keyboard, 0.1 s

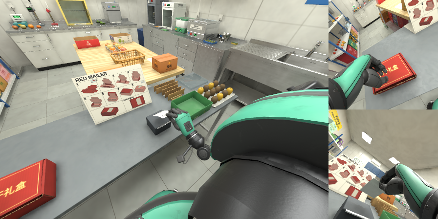R 37 404 363, -54 38 75, -22 -93 31, 0, tips 15 43 124, 20 53 126, 4 54 125, -12 48 120, -27 50 109. L -525 390 15, 15 98 9, 58 -2 -81, 8, tips 15 -35 125, 21 -58 125, 4 -58 125, -13 -59 122, -27 -61 110. Base. Head -36 42. Camera 592, 2 70 71, 100 -3 0

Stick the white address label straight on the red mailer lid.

L> x1
